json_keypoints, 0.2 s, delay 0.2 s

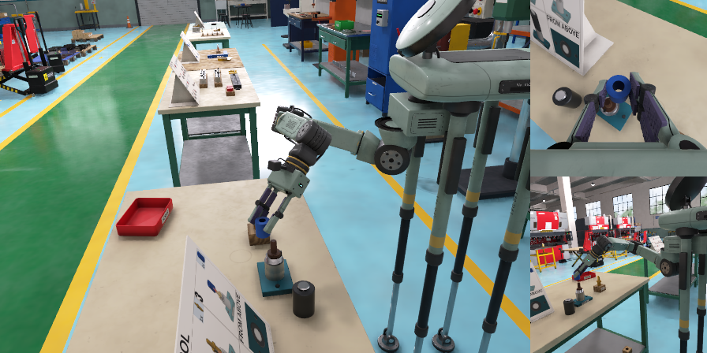R 647 370 170, 55 48 -69, 66 -75 0, 34. Base. Camera 624 1212 702, 1 -90 -44, -100 1 -4
{"arm": {"points": [581.9, 312.7, 252.7, 629.6, 390.9, 170.4, 665.3, 349.9, 170.1]}, "base": [0.0, 0.0, 0.000]}

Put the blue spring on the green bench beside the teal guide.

{"arm": {"points": [656.3, 293.5, 210.6, 722.9, 351.4, 128.6, 734.1, 334.9, 128.5]}}
